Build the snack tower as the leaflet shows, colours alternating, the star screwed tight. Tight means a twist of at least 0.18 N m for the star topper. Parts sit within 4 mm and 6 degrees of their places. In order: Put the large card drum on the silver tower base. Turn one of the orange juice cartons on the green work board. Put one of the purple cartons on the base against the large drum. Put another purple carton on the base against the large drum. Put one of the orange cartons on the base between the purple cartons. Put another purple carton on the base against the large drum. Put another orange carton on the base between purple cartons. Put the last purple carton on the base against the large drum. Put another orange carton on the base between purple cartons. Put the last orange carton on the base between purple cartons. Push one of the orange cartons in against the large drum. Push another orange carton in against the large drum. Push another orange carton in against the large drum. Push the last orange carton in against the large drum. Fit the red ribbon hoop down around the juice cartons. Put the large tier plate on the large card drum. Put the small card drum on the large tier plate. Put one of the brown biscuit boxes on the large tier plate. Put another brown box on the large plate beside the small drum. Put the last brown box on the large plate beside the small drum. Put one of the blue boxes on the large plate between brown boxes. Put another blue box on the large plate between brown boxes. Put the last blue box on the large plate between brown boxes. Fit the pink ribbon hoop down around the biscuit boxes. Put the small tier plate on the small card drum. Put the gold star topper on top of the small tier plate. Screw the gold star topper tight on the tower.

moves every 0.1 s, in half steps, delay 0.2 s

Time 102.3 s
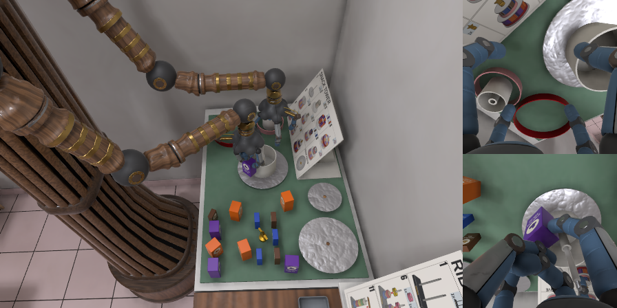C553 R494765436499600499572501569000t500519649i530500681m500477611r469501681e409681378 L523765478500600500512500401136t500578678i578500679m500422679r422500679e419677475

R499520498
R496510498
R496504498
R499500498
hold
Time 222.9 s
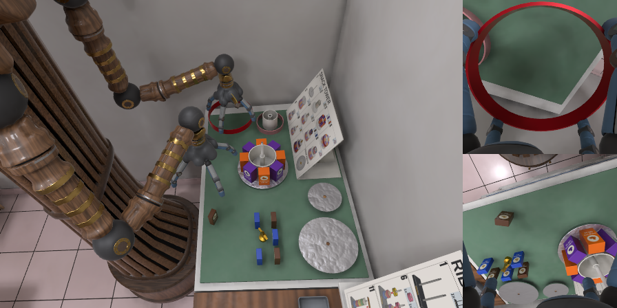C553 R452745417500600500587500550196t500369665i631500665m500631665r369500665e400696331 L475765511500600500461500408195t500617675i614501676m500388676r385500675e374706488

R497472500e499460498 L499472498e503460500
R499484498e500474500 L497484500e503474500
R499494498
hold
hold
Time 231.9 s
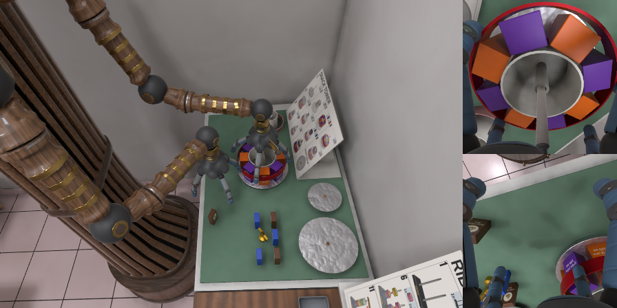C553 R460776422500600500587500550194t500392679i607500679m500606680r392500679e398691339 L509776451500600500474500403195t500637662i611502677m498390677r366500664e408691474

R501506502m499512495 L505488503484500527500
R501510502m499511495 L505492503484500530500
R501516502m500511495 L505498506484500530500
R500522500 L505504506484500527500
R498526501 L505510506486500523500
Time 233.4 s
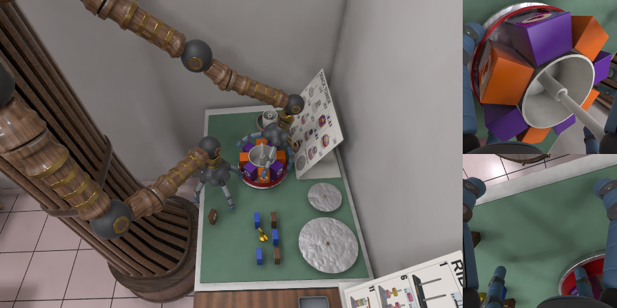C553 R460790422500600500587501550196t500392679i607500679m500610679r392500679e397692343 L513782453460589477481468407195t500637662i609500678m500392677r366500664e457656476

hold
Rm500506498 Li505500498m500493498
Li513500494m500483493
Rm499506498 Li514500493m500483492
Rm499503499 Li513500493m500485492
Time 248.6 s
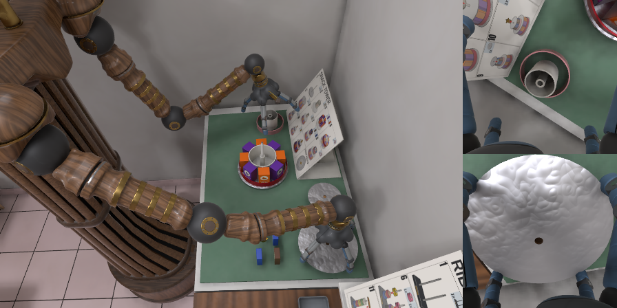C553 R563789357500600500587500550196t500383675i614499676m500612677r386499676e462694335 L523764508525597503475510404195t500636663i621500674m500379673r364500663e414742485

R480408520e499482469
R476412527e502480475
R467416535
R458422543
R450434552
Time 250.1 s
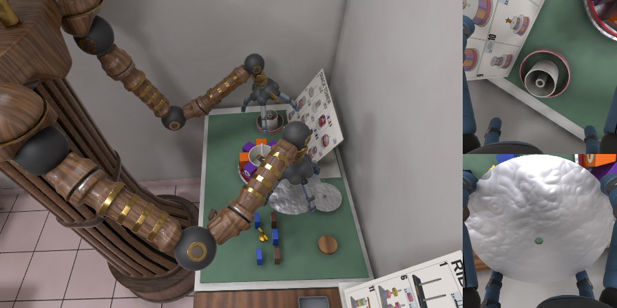C553 R528745396501600499587499550196t500383675i614499676m500612677r386499676e458691321 L523764508525597503475510404195t500636663i621500674m500379673r364500663e414742485

R456500589e530478540
R463498591e528492556
R468498594e524502564
R471498594e522502568
R473500593e519500571
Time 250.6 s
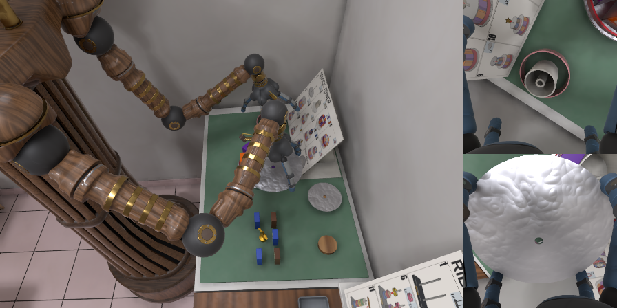C553 R515745420500600499587500550196t500383675i614499676m500612677r386499676e465688332 L523764508525597503475510404195t500636663i621500674m500379673r364500663e414742485

R476498591e518498572
R480498584e518494569
R487504567
R491512550
R493514528
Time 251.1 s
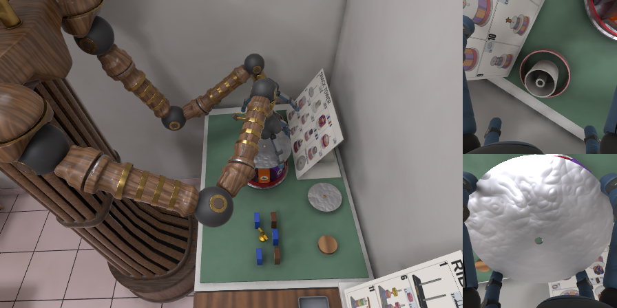C553 R510745445500600499587501550196t500383675i614499676m500612677r386499676e470688351 L523764508525597503475510404195t500636663i621500674m500379673r364500663e414742485

R495512510
R497506503
hold
hold
hold
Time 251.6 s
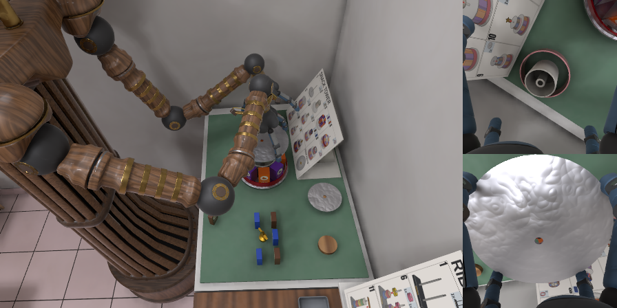C553 R509748451500600500587500550196t500383675i614499676m500612677r386499676e470689355 L523764508525597503475510404195t500636663i621500674m500379673r364500663e414742485

hold
hold
R499498496
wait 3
R499500498
R500502500
R498506501
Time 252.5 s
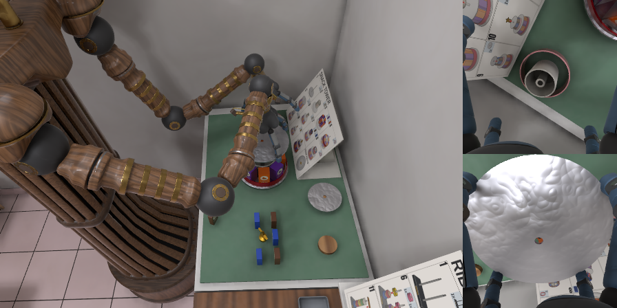C553 R509748450500600500587500550196t500383675i614499676m500612677r386499676e469689355 L523764508525597503475510404195t500636663i621500674m500379673r364500663e414742485

R499506498
R499506498502500499500
R499506498
R496506498
R497506497
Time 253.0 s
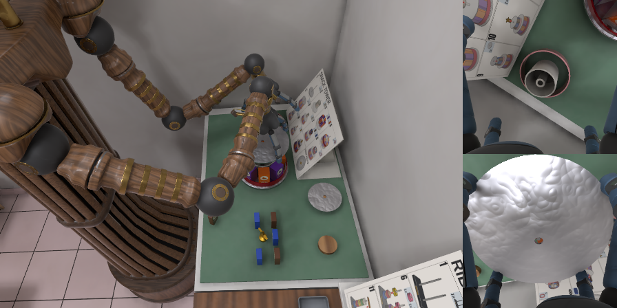C553 R509751451500600500587499550196t500383675i614499676m500612677r386499676e469690355 L523764508525597503475510404195t500636663i621500674m500379673r364500663e414742485

R499506498
R499506498
R497506500
R497508500
R497508500
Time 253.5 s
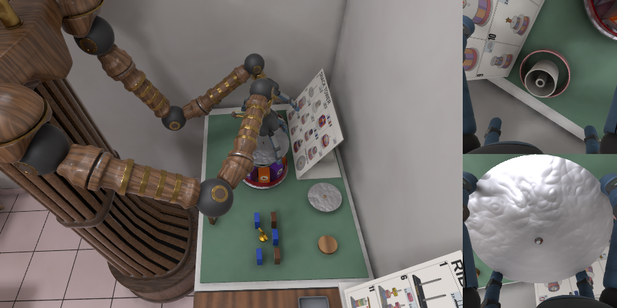C553 R509753451500600500587499550196t500383675i614499676m500612677r386499676e468691355 L523764508525597503475510404195t500636663i621500674m500379673r364500663e414742485

R499508498 Lt500502498
R499508498 Lt500503497
R499494498
R497490500
hold
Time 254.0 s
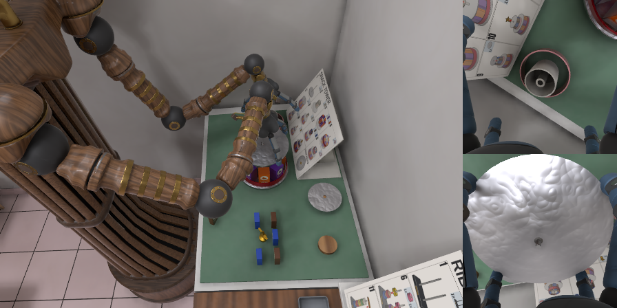C553 R509755451500600501587499550196t500383675i614499676m500611677r386498676e468692355 L523764508525597504475510404195t500635663i621500674m500379673r364500663e414742485

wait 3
R498496501
hold
R497496500497500500500
hold
hold
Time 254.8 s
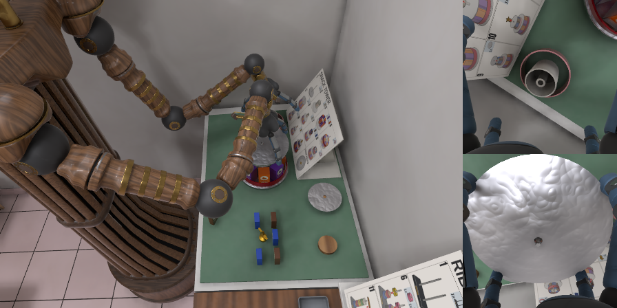C553 R509754451501600500586499550196t500383675i614499676m500611677r386498676e468692355 L523764508525597504475510404195t500637662i621500674m500379673r364500663e414742485

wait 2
R499498498
R499502498
R499504498
R497506500
R497508500
R499504498
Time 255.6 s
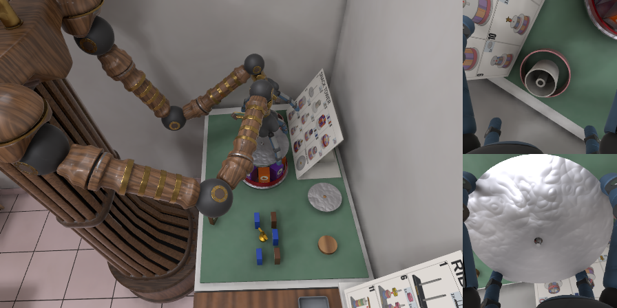C553 R509754451501600500586500550196t500383675i614499676m500611677r386498676e468692355 L523764508525597504475510404195t500637662i621500674m500379673r364500663e414742485

hold
Lt500503498
hold
R497506500
R499516498
R499536498
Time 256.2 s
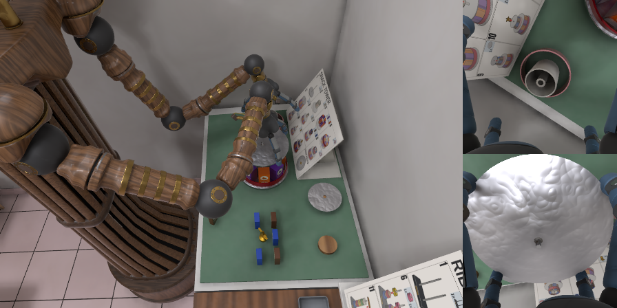C553 R509755451501600501587499550196t500383675i614499676m500611677r386498676e468692355 L523764508526597505475511404195t500636663i621500674m500379673r364500663e413742485

R497556497
R496564495
R497558497e495512515
R497548497
R497532497
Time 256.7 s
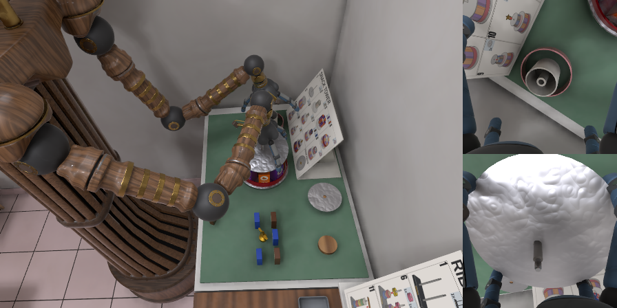C553 R509768451501600502586499550196t500382675i614500675m500610677r386498676e465698355 L523765509526596506475512404195t500630666i621500674m500379673r364500663e413743485

R497522497
R499514498
hold
hold
hold
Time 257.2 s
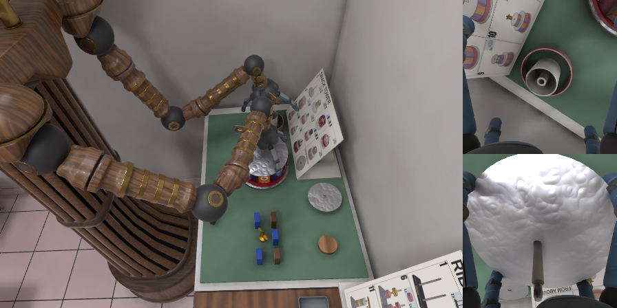C553 R509772451501600502587498550196t500382675i614500675m500610677r386498676e464699355 L523765509526596506475513404195t500628667i621500674m500379673r364500663e413743485

R497508497t500503501i492501503m500495502r508501503
Rt500501500i500500501m500500501r500500501
Rt500499499i501500499m500501500r499500499
Rt500498499i501500499m500501500r499500499
R497504497496500501500t500498499i500500499m500500501r499500498
Rt500498499i501500499m500501501r498501498
Rt500494495i509500494m500509495r490502493
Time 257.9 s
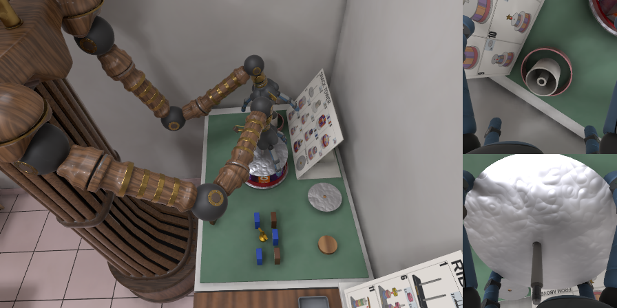C553 R510773451501600500587499550196t500379673i618499673m500614676r383497674e464699356 L523765509526596506475512404195t500628667i621500674m500379673r364500663e413743485

Rt500495496i512501492m500513491r489502493
Rt500497497i511501492m500513490r492501495
Ri503501498m500505496r498501500
Rt500501500i498500502m500499500r502501502
Ri496500504m500497502
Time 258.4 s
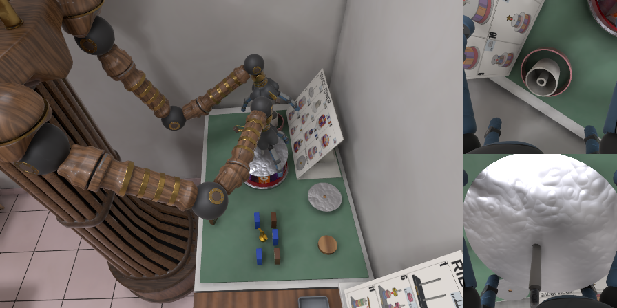C553 R509773451500600499587500550196t500374669i629500666m500627668r373499667e464699357 L523764509526597505475511404195t500629667i621500674m500379673r364500663e414742485

hold
hold
hold
L499498496
L499502498
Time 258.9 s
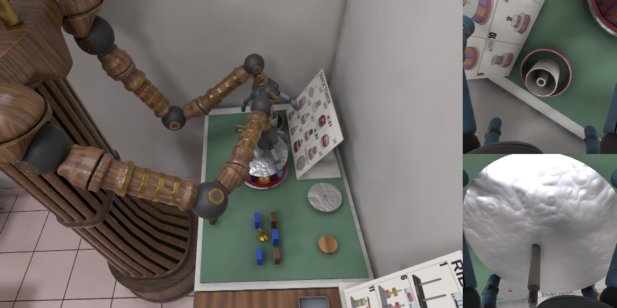C553 R509773451500600499587500550196t500375669i625500670m500625669r375500669e464699357 L523764509525597504475511404195t500630666i621500674m500379673r364500663e414742485

L499506498
L497508497
L496512495
L496514495
L497514497
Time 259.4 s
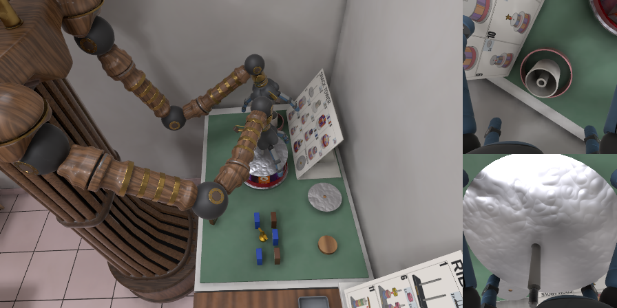C553 R509773451500600499587500550196t500375669i625500670m500625669r375500669e464699357 L523767510525597503475510404195t500633665i621500674m500379673r364500663e413743485

L499512496
L499510498
L497508500
L498504504
L499502508
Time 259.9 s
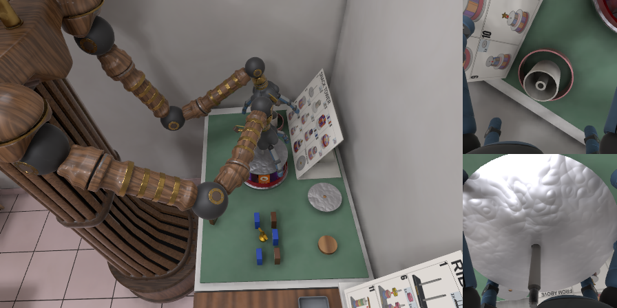C553 R509773451500600499587500550196t500375669i625500670m500625669r375500669e464699357 L523770510525597503475510404195t500635663i621500674m500379673r364500663e412743485

L501498513
L500494516
L501492513
L499492508
L500494503
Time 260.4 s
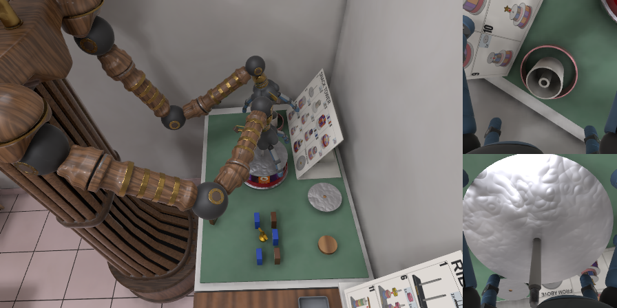C553 R509773451500600499587500550196t500375669i625500670m500625669r375500669e464699357 L524770514525597503475510404195t500639660i621500674m500379673r364500663e413742486

hold
hold
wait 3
L497496497
hold
hold
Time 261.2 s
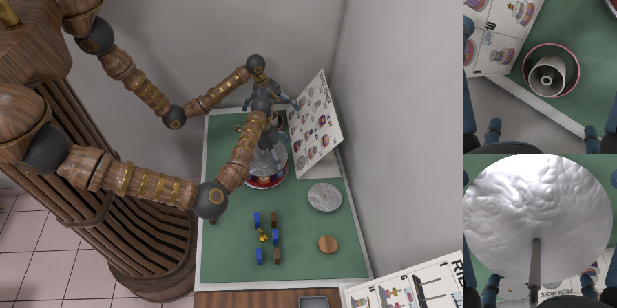C553 R509773451500600499587500550196t500375669i625500670m500625669r375500669e464699357 L524769514525597503475510404195t500639660i621500674m500379673r364500663e414742486

hold
R499496498 L499496498
R499488498e503488503 L499490498e504488499
R499478498e501478504 L497478497e503478500
R497470497e501468504 L496468498e503468500
R496462498e501462504 L497462500e504460499
R497452497e501456504 L499452498e507456499
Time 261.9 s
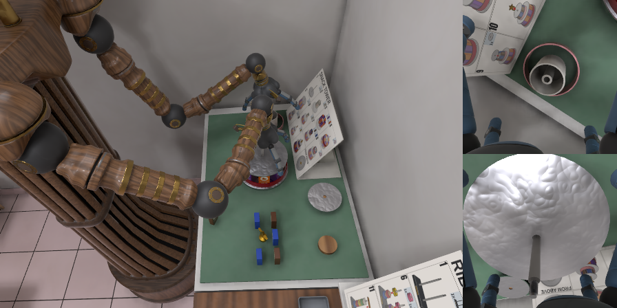C553 R510770451500600499587500550196t500375669i625500670m500625669r375500669e464695357 L524766514525597503475510404195t500639660i621500674m500379673r364500663e414738486

R497446497e503454503 L499444498e510454499
R499450498e503456503 L497448497e508456501
R499456498e501458504 L497456497e506458500
R499460498e501460504 L497460500e506458500
R499458498e501458504 L499458498e506458500
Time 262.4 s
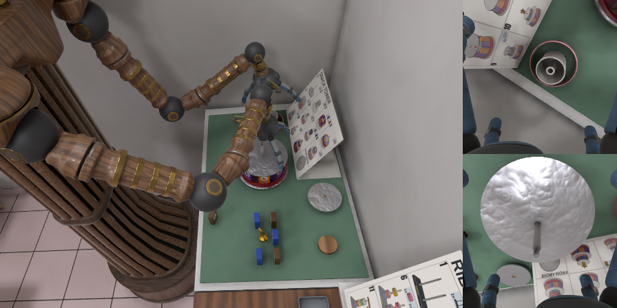C553 R510757451500600499587500550196t500375669i625500670m500625669r375500669e464683357 L524753514525597503475510404195t500639660i621500674m500379673r364500663e414727486

R496460498e501460504 L497458497e506458500
R496458498e501460504 L497458497e504458499
R497460497e501460504 L499460498e504458499
R499458498e501458504 L499458498e506458500
R497460497e501460504 L496458498e506458500
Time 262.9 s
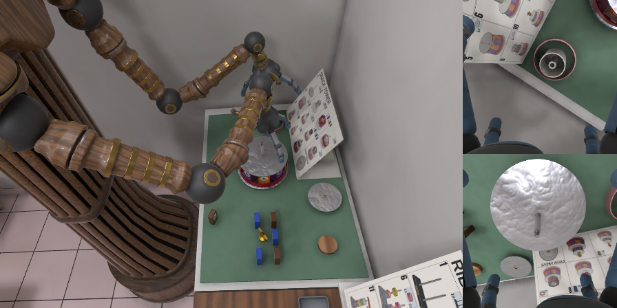C553 R509746451500600499587500550196t500375669i625500670m500625669r375500669e464672357 L524742514525597503475510404195t500639660i621500674m500379673r364500663e414716486

R497458497e501458504 L497458497e506458500
R497460497e501458504 L499460498e504458499
R499460498e501458504 L499458498e506458500
R497460500e501460504 L497458497e506458500
R496458498e501460504 L496458498e504458499
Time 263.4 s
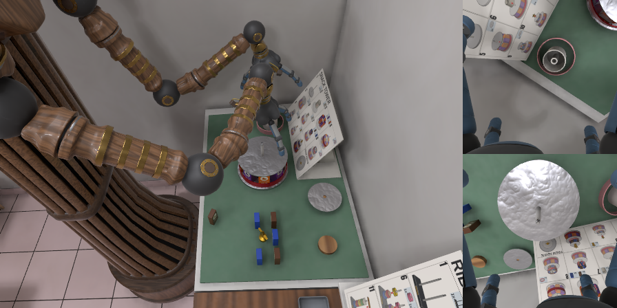C553 R510735451500600499587500550196t500375669i625500670m500625669r375500669e464660357 L524731514525597503475510404195t500639660i621500674m500379673r364500663e414704486

R497458497e501460504 L497458500e504458499
R497458497e501460504 L499458498e506458500
R499458498e501458504 L497458497e507458499
R499460498e501458504 L497458497e507458499
R497462497e501460504 L497460497e506458500
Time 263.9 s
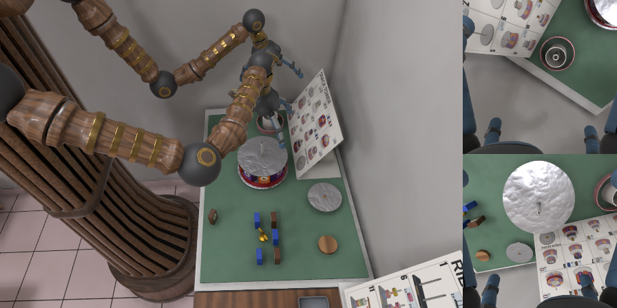C553 R509724451500600499587500550196t500375669i625500670m500625669r375500669e464649357 L524720514525597503475510404195t500639660i621500674m500379673r364500663e414693486

R496466498e500462506 L499466498e503458500
R497474497e500468506 L499476498e502464499
R497486497e500482506 L496486498e503480500
hold
L499496498
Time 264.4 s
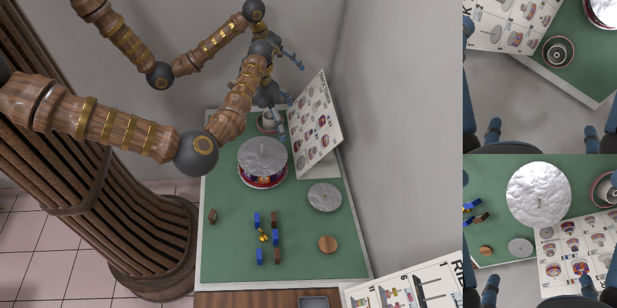C553 R510716451500600499587500550196t500375669i625500670m500625669r375500669e464641357 L524712514525597503475510404195t500639660i621500674m500379673r364500663e413684486

R499496498
hold
hold
R497504481500496500500t500504503i494500504m500495503r505500503 L497502497t500483511i490500505m500510505r505500502
R498512462500492500500t500510507i488500508m500489507r510500507 L497510497t500478515i484500506m500516506r510500506
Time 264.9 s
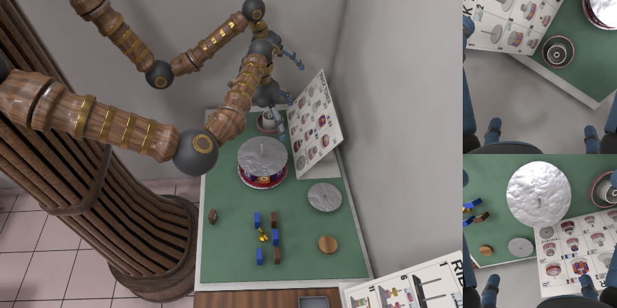C553 R510716451500600499587500550196t500375669i625500670m500625669r375500669e464641357 L524712515525597503475510404195t500639660i621500674m500379673r364500663e414685486

R502524432500486500500t500511508i487500508m500488508r511500508 L497522497500500503500t500479514i483500505m500517505r512500507
R505536405500480500500t500510506i487500506m500489507r511500507e482510431 L497536497501500504500t500486508i488500502m500512502r511500507
R504546390500474500500t500509504i486500503m500489504r513500504e477508419 L496550498500500506500t500490505i490500500m500510500r509500506
R505548384500470500500t500508502i488500501m500488502r514500502e471508419 L494560500498500507500t500492503i489500500m500511500r512500508
R503548388500470500500t500506501i489500500m500489501r511500501e469508426 L494566502498500507500t500493501i489500499m500511500r513500507
